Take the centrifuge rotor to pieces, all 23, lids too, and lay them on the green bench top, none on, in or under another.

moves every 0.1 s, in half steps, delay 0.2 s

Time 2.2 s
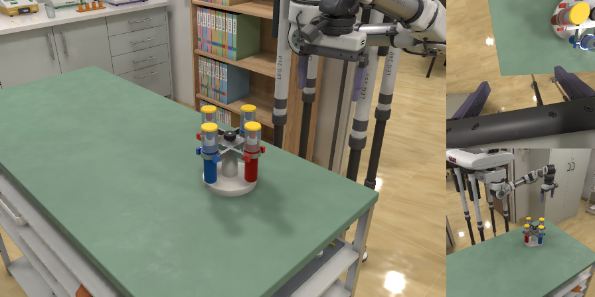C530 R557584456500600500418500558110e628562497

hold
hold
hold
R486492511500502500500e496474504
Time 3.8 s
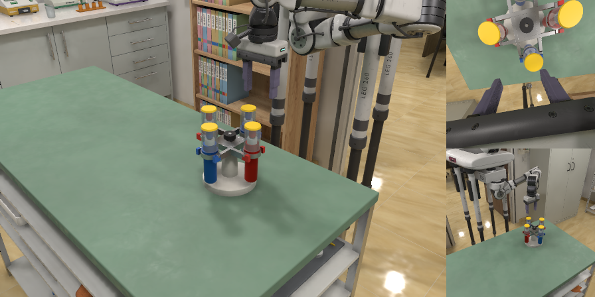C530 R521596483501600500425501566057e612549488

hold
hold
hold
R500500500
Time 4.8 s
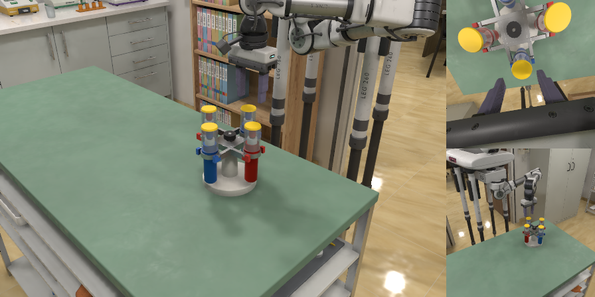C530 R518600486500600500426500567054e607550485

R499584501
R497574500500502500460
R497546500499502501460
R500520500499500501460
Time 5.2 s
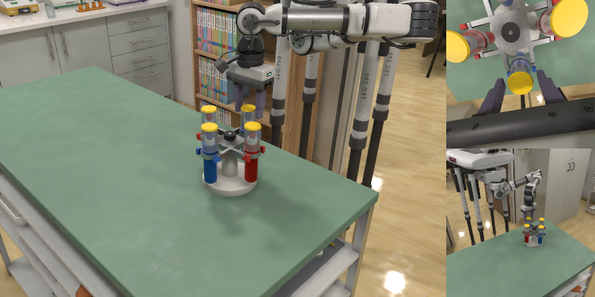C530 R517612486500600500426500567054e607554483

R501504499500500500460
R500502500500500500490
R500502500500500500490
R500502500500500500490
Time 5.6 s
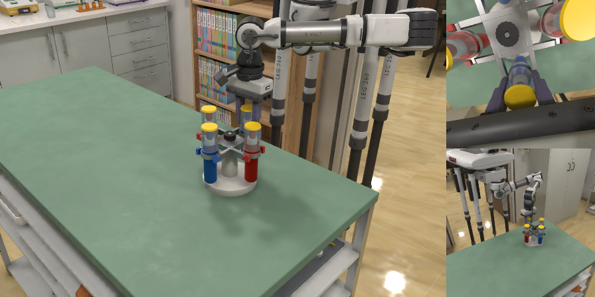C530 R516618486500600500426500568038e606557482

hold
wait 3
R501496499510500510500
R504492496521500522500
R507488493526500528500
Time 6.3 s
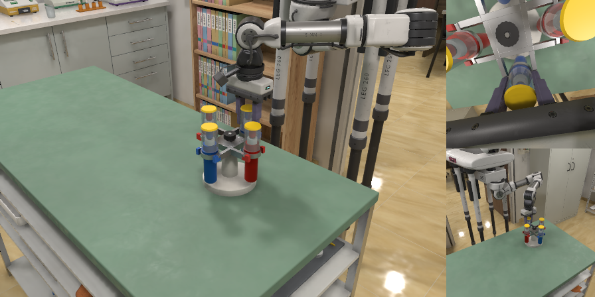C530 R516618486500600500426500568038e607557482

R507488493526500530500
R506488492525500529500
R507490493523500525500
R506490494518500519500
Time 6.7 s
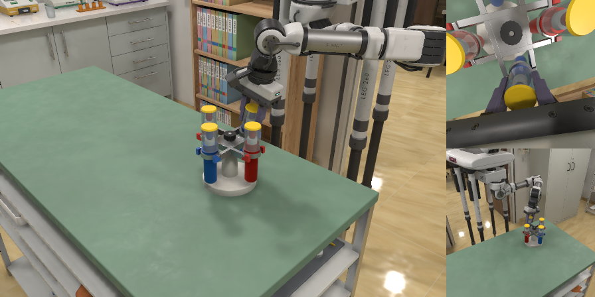C530 R517616485482597516429476566038e617569486

R504492496512500513500
R504490496508500509500
R506492494506500506500
R507492496504500504500
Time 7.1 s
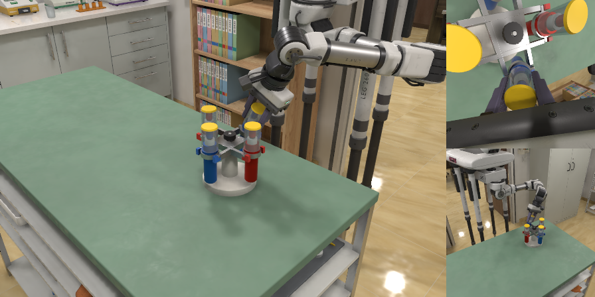C530 R518614483468590529434457561038e623579489

R506494497504498504500
hold
R501498499
hold
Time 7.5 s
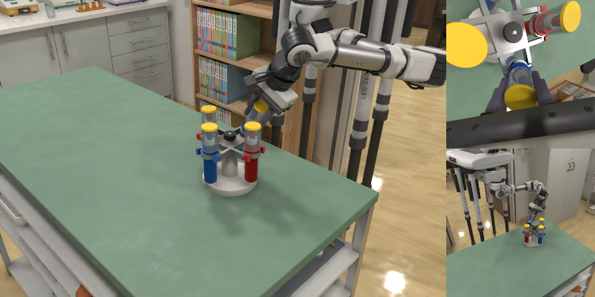C530 R520613483464588532435452559038e624581491

hold
R499498501494500494500
R496496501488500487500
R494490503482500478500
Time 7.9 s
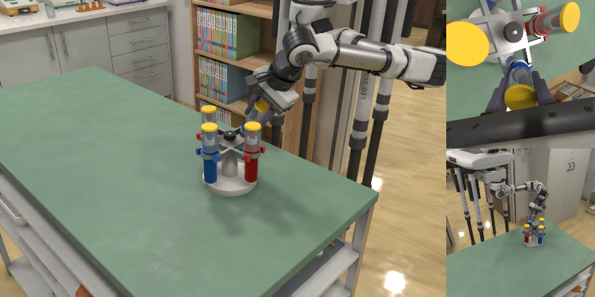C530 R520613483464587532435452559038e625581491

R494484506477500473500
R494476506472502471500e458410482
R494470506474502472500e454410486
R490462510475500474500e446410490
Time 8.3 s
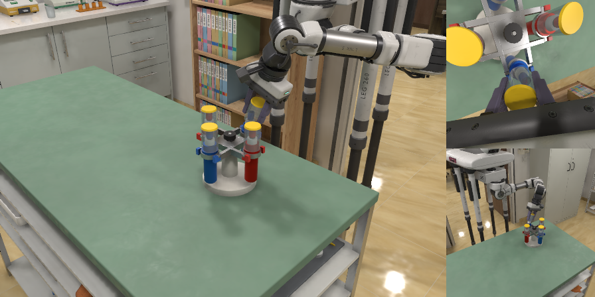C530 R519611483477595521430469564038e620570488

R487458510477498475500
R490458487485496481500
R497464456495492491500
R503476419499488499500
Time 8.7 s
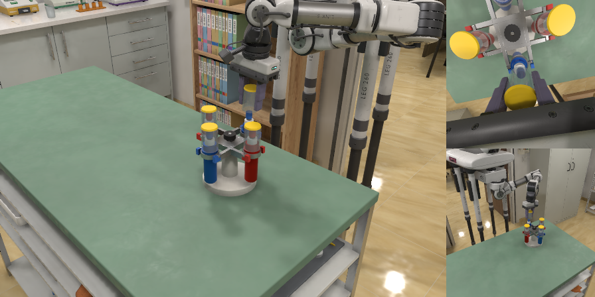C530 R517603485496600503426495567038e609552485

R504486394500486500500
R497496387500486500500
R493504388497486500500
R497514390497484500500
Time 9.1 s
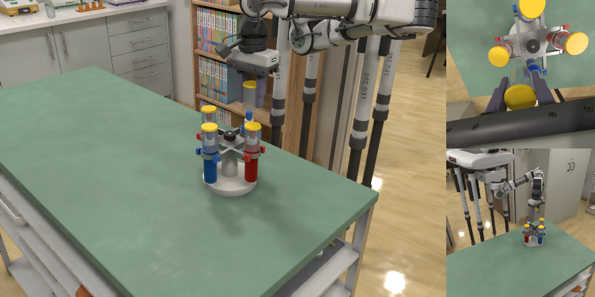C530 R517597470500600501421500561038e605549484

R501520388497484500500
R501528388500486500500
R499534388500486500500
R496544391497484500500
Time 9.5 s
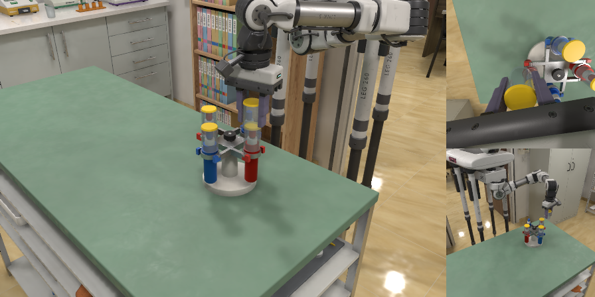C530 R516599447500600500415500552038e599552480

R496554397497484500500
R497562401499484501500
R495568405499484501500
R497580415497486500500
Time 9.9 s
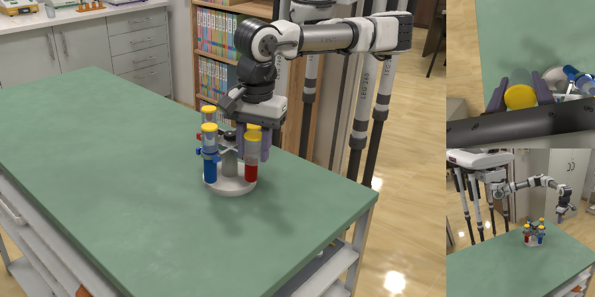C530 R516608424500600500410500543038e589558475

R498592431497486500500
R499602446497484500500
R498606460499484499500
R498604474500486500500
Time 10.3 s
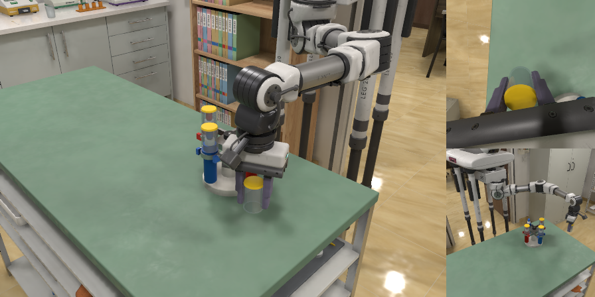C530 R515624407500600500405500532038e579568471

R496596484499490501500
R497570494499494501500
R500538500497498500516
R501514501
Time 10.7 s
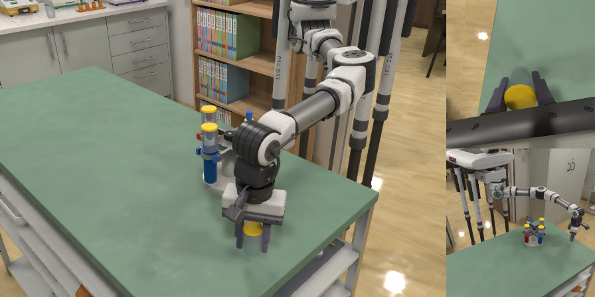C530 R515645401500600500403500523038e573579469

R501504501500500500500
hold
hold
hold
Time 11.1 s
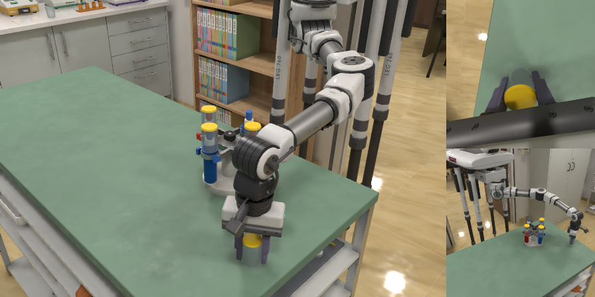C530 R515650401500600499402500522044e573581469

hold
hold
R499478499
R499452499
R500422503500506500500
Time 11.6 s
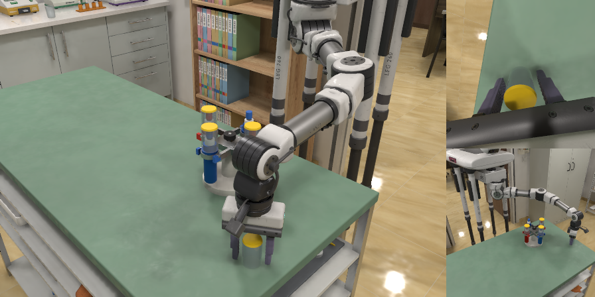C530 R515649401500600500402500522054e573581469

R500406511500512500500
R491402528500516500500
R480406546500518500500
R476418562500518500500
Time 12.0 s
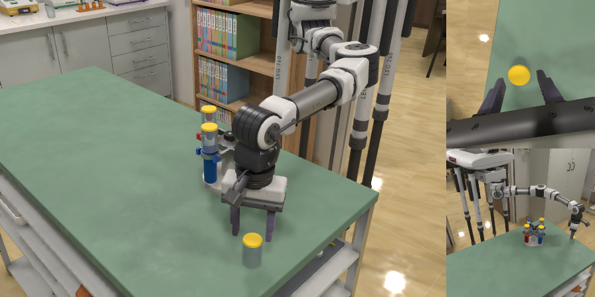C530 R514633402500600499404500527054e574574470

R473428573501518499500
R470438581501520499500
R465444588503520500500
R465452591501520501500
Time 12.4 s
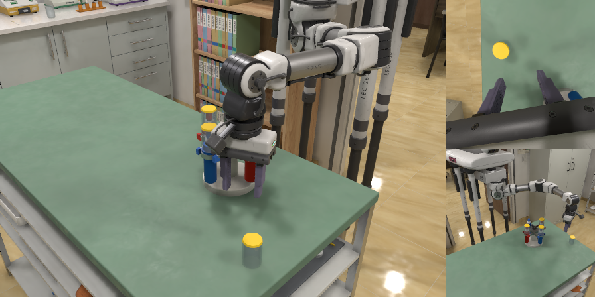C530 R509616416500600499408501540054e579564472

R466458593501520501500
R465464594501520499500e504466510
R462470597501518499500e498472507
R461478598501520501500e493480504
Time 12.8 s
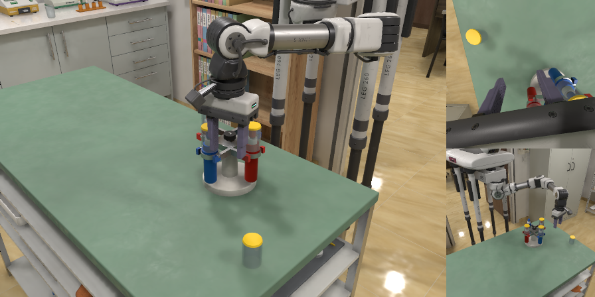C530 R502606435500600499415500553054e583557474

R464488595501520501500
R470498576503516500500
R479506553503512500500
R489508527
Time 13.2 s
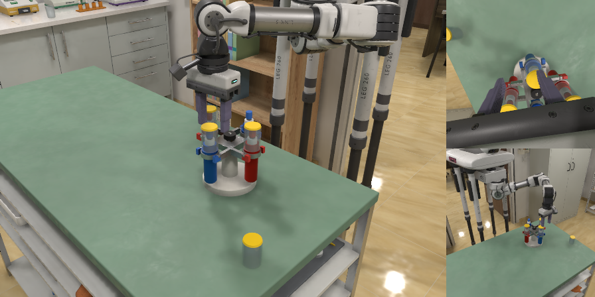C530 R495602455500600499424501564054e583552475

hold
hold
R500500500
R500506500
R501532501
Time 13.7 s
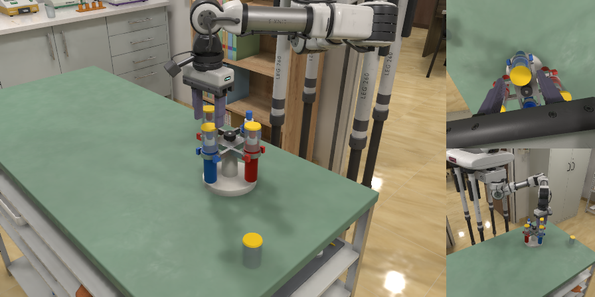C530 R493603460500600500426500567054e581553475

R503562503
R503574503
R501566501500500500460
R499540501500500500460
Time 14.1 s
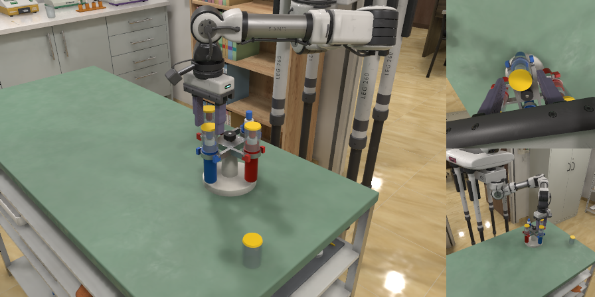C530 R493609460500600500426500567054e582556474

R499516501500500500460
hold
R500502500500500500461
hold
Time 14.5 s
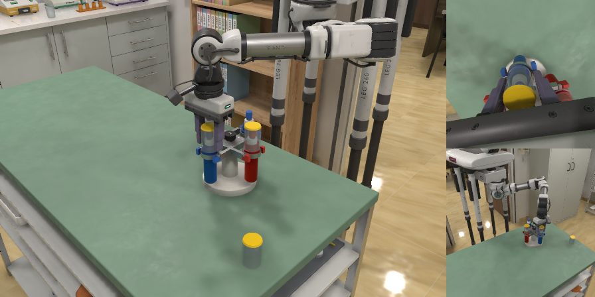C530 R493619460500600500426500567039e582560473

hold
hold
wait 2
R503496497510500510500
R504492496518500522500
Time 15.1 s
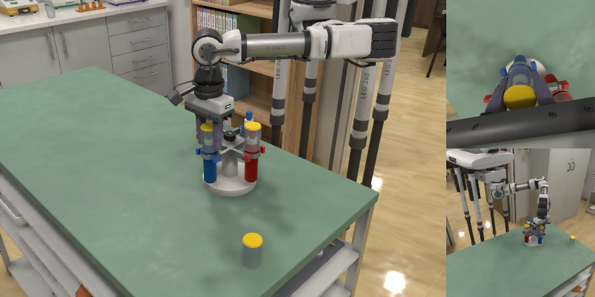C530 R493619460500600500426500567038e582560473

R507488493525500529500
R507488493526500530500
R506490492526500528500
R504492490525500526500
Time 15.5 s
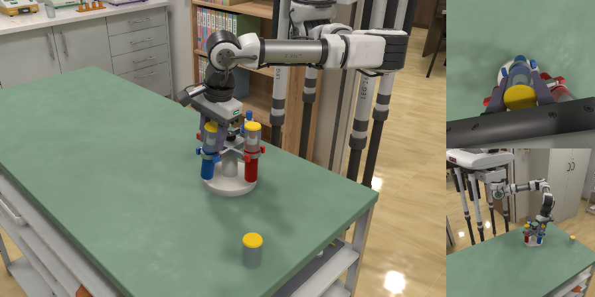C530 R494617459485598514428479566038e589566473

R504492493518500519500
R506492494511500514500
R506490497507500510500
R506488497507500507500
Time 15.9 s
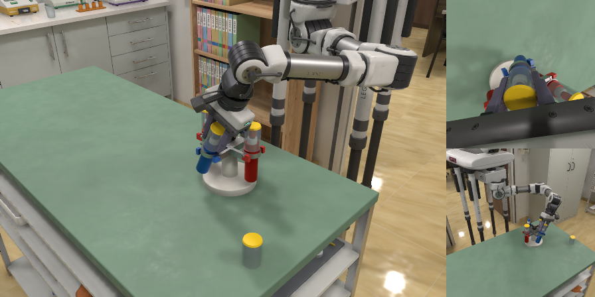C530 R495616458469591528433458561038e595576474

R506486494506500506500
R507494493503500503500
hold
hold
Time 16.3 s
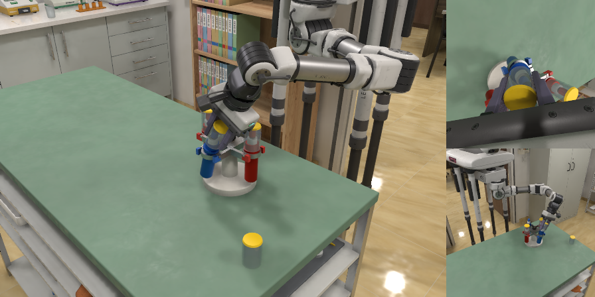C530 R496613457464588532435452559038e597578475

hold
R499496501494500494500
R497492503489500488500
R497488506482500481500
R496484504478500474500
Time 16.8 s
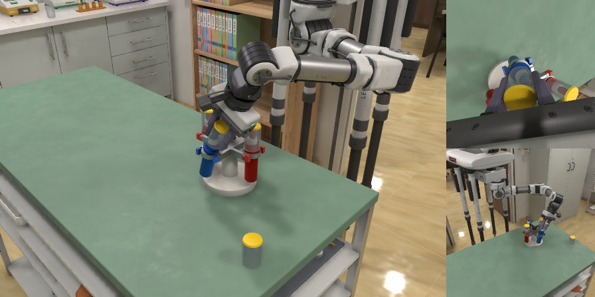C530 R496613457465589531435454560038e597578475

R491476505475500471500
R490470507474500472500
R490464510474500472500
R490458507475500474500
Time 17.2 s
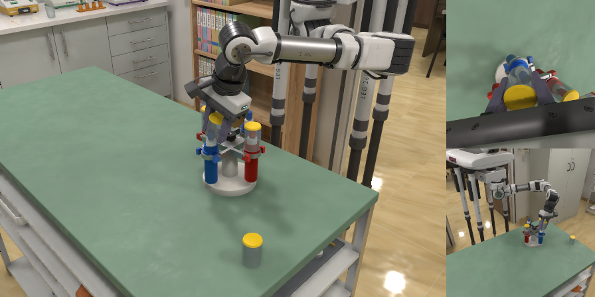C530 R495610458481597517428475565038e591566474

R493464490485494481500
R501480469493486490500
R510508435497476497500
R515534411497470500500
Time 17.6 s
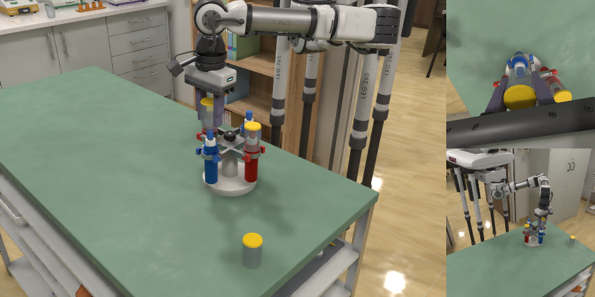C530 R493602458499600501425498566038e582553475

R517554404500466500500
R514564410500466500500
R514568415499466501500
R515570420499466501500
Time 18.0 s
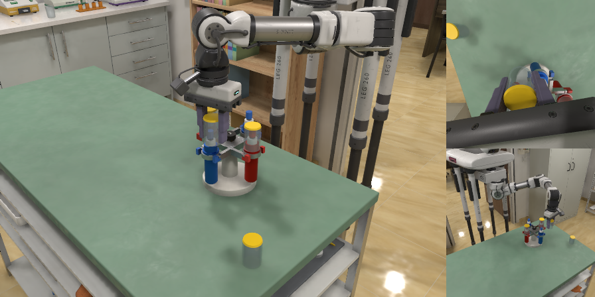C530 R496607442500600500413500550038e580556474

R512574422499464501500
R510580424499464499500
R507588432499464499500
R506592442499466501500
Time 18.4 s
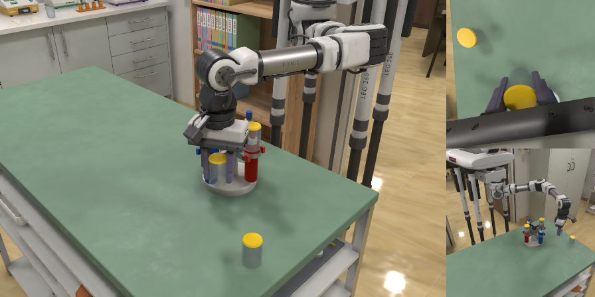C530 R498622425500600500404500526038e576564471

R505594459499468501500
R505588476499474501500
R503564489499484501500
R503538494500494500516
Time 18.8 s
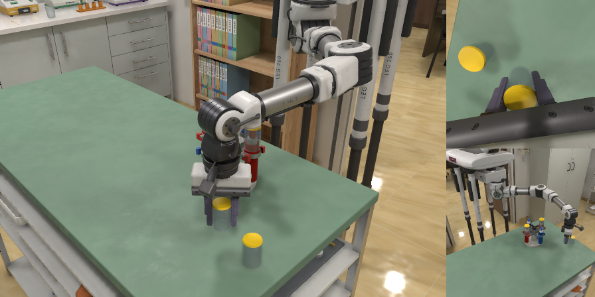C530 R500640413500600500400500502038e570574469

R501516499
hold
hold
hold
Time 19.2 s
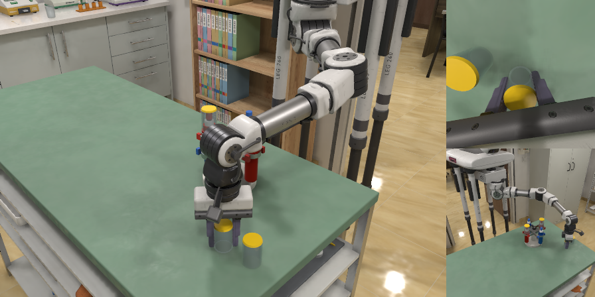C530 R501650411500600500400500495038e569579469

hold
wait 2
R500476500
R500448500
R501416504500494500500
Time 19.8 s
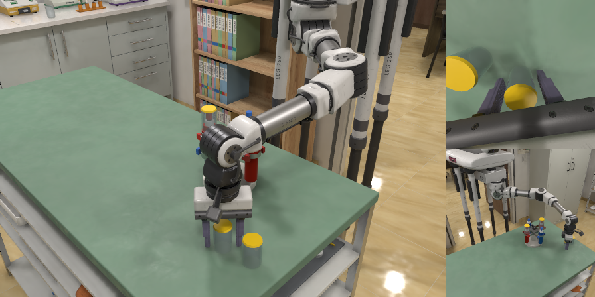C530 R501650412500600500400500495054e569579469

R503396509500486500500
R508388520500476500500
R512392533500470500500
R518404551500466500500e546434517
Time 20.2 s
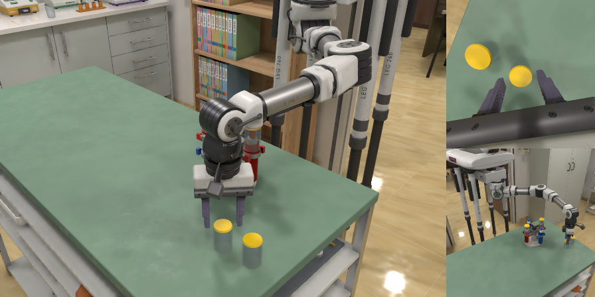C530 R501634412500600500400500490054e570571470

R524418569500464500500e556436521
R530432581501464499500
R530444587503464500500
R533454593501464501500
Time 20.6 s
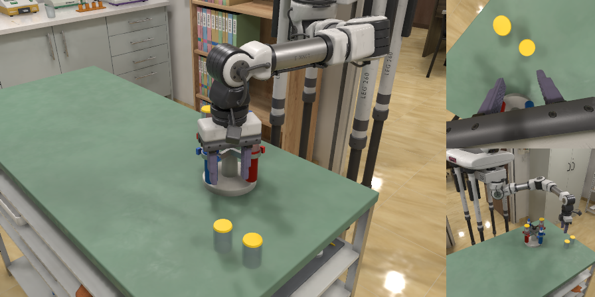C530 R504614422500600499406500467054e580557473

R534462600501464501500e567472530
R535472604501464499500e564488527
R533482601501464499500e559490527
R526498586503470500500e547492524
